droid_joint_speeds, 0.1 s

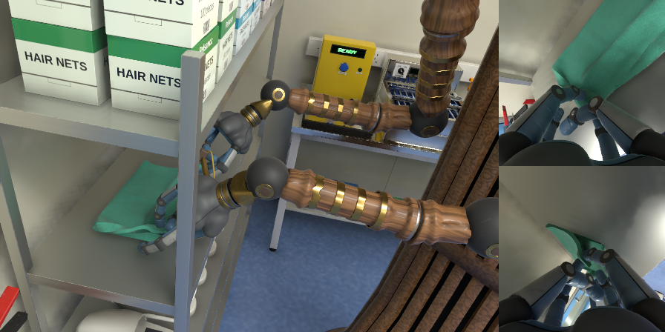R joints -3 -34 45 123 49 -52 -124, 411 -563 997, 77 -11 -63, 14 99 0, 0, tips 0 34 122, 12 -1 179, 0 54 179, -5 0 174. L joints -78 22 35 79 -6 -49 81, 577 -406 978, 49 -58 -66, -77 -64 0, 18, tips 0 -34 122, 2 0 171, 0 -72 179, -14 0 181. Torso joints 575. Camera 857 203 1571, -54 -65 -54, -81 57 12

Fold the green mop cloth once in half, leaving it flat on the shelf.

[0.00, 0.00, 0.00, 0.00, 0.00, 0.00, 0.00, 0.99, 0.000, 0.000, 0.000, 0.000, 0.000, 0.000, 0.000, 0.000, 0.000, 0.000, 0.000, 0.000, 0.02, 0.00, 0.00, 0.01, 0.02, -0.01, -0.03, 0.91, 0.000, 0.000, 0.000, 0.000, 0.000, 0.000, 0.000, 0.000, 0.000, 0.000, 0.000, 0.000, 0.000]
